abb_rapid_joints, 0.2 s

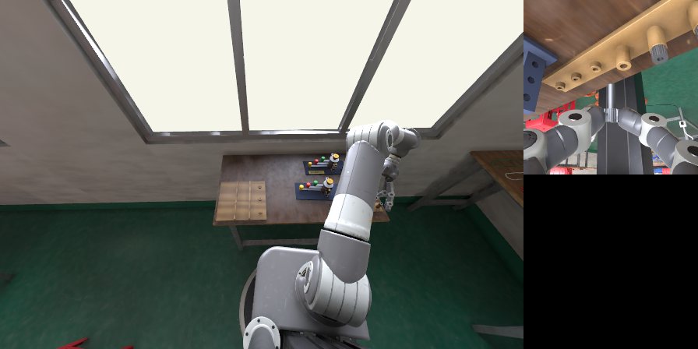R joints 13 67 -42 67 -14 122 30, 478 -297 868, -55 34 -76, -57 -82 5, 10, tips 0 -17 175, 30 95 176, 0 16 177, -30 95 176. Torso joints 735. Base. Camera 13 164 1595, 59 6 -81, 10 -100 0
MoveAbsJ [12.6,67.2,-41.7,67.1,-13.9,122.0,29.8], vmax, fine, tool0;
g_MoveTo 9.8;
Set_thumb [0.0,-17.1,175.3];
Set_index [30.3,95.2,176.1];
Set_middle [0.0,15.9,177.3];
Set_ring [-30.3,95.0,176.4];
Set_torso [735.2];
Set_base [0.0,0.0,0.0];

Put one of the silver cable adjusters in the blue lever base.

MoveAbsJ [7.5,64.6,-43.5,72.6,-10.2,111.4,29.7], vmax, fine, tool0;
g_MoveTo 0.0;
Set_thumb [0.0,-2.4,169.4];
Set_index [30.3,94.9,176.3];
Set_middle [0.0,-6.0,167.5];
Set_ring [-30.3,94.7,176.6];
Set_torso [736.5];
Set_base [0.1,0.0,0.0];
